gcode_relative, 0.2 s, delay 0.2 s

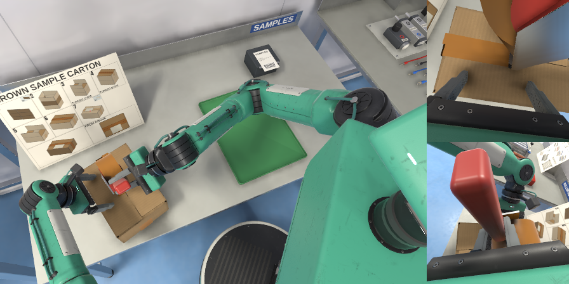R 576 22 288, 66 53 -54, 75 -44 49, 22. L 676 24 120, -30 -50 -81, -86 51 0, 108. Base. Camera 295 192 1051, 11 -46 -88, -93 -36 7

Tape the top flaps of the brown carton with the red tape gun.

T1 G91 G1 X-35.0 Y21.2 Z-8.1 A-2.9 B-4.8 C0.3 S0.0
T2 G91 G1 X0.0 Y0.0 Z0.0 A0.0 B0.0 C0.0 S108.0
